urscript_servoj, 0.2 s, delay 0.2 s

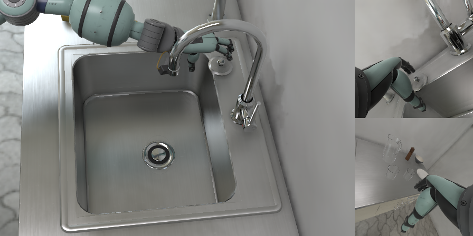R joints 121 14 -79 83 -97 99 -113, 542 8 1151, 0 0 -100, 100 0 0, 96, tips 15 -12 123, 21 106 124, 4 106 125, -13 107 122. L joints -40 110 21 57 65 -37 55, 538 837 942, 14 36 -92, -59 -71 -37, 91, tips 15 7 124, 24 -97 126, 6 -101 125, -10 -40 66. Torso joints 255. Camera 945 22 2036, -28 47 -84, 79 61 8
servoj([2.1184, 0.2467, -1.3801, 1.4434, -1.7014, 1.7198, -1.9649]) # right
rq_move(0) # right
set_thumb([0.015, -0.012, 0.123]) # right
set_index([0.021, 0.106, 0.124]) # right
set_middle([0.004, 0.106, 0.125]) # right
set_ring([-0.013, 0.107, 0.122]) # right
servoj([-0.7050, 1.9281, 0.3609, 1.0006, 1.1282, -0.6468, 0.9520]) # left
rq_move(13) # left
set_thumb([0.015, 0.007, 0.124]) # left
set_index([0.024, -0.097, 0.126]) # left
set_middle([0.006, -0.101, 0.125]) # left
set_ring([-0.010, -0.040, 0.066]) # left
set_torso([0.255])

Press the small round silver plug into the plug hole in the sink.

servoj([-0.7743, 1.9753, 0.4035, 0.8907, 1.2763, -0.6317, 0.8237]) # left
rq_move(99) # left
set_thumb([0.015, -0.010, 0.125]) # left
set_index([0.024, -0.079, 0.125]) # left
set_middle([0.006, -0.083, 0.125]) # left
